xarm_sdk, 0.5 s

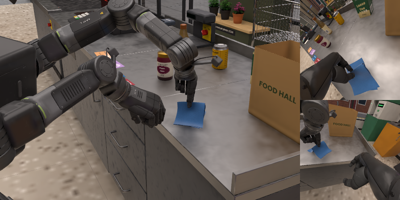R 510 79 118, -11 41 -91, 97 25 0, 27, tips 15 18 125, 15 76 125, 6 44 74, -10 40 66, -21 39 59. L 557 348 58, 2 -7 -100, 14 -99 8, 0, tips 15 -36 125, 17 -52 126, 7 -43 68, -10 -41 61, -21 -40 55. Camera 828 -712 568, -33 85 -42, 93 36 -2
right.set_servo_cartesian([509.9, 79.2, 117.7, 180.0, -25.0, 104.7])
right.set_gripper_position(239)
right.move_thumb(14.8, 17.8, 124.7)
right.move_index(15.2, 76.0, 125.5)
right.move_middle(6.1, 43.7, 74.3)
right.move_ring(-9.9, 39.9, 65.7)
right.move_little(-21.4, 38.8, 59.5)
left.set_servo_cartesian([557.1, 348.0, 58.1, 175.6, -0.3, 8.2])
left.set_gripper_position(0)
left.move_thumb(14.6, -36.1, 125.3)
left.move_index(16.8, -51.7, 125.7)
left.move_middle(6.5, -43.5, 67.9)
left.move_ring(-9.7, -40.6, 60.7)
left.move_little(-21.1, -39.8, 54.8)

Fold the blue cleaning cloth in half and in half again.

right.set_servo_cartesian([510.1, 79.4, 117.5, 180.0, -25.0, 104.7])
right.set_gripper_position(241)
right.move_thumb(14.9, 17.6, 124.7)
right.move_middle(6.1, 43.3, 73.6)
right.move_ring(-9.9, 39.9, 65.8)
right.move_little(-20.9, 38.7, 59.2)
left.set_servo_cartesian([557.2, 345.9, 106.4, 158.9, 0.2, 8.3])
left.set_gripper_position(2)
left.move_thumb(16.1, -51.4, 120.3)
left.move_index(19.1, -37.3, 120.3)
left.move_middle(6.6, -44.5, 63.1)
left.move_ring(-9.7, -41.8, 56.1)
left.move_little(-21.2, -41.0, 51.5)
